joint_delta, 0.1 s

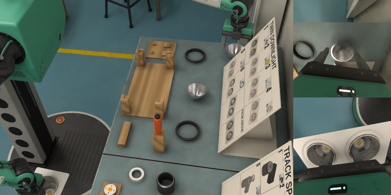R joints 44 106 -102 136 51 -45 -132, 191 -473 706, 0 0 -100, 6 100 0, 55. L joints 82 19 -79 41 -102 89 -79, 806 250 853, 0 0 -100, 98 -17 0, 87. Torso joints 564. Base. Camera 738 -957 1868, -18 65 -74, 98 19 -6

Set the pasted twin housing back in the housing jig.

R492568571508614490395490 L500501500501500500500500 B500500500
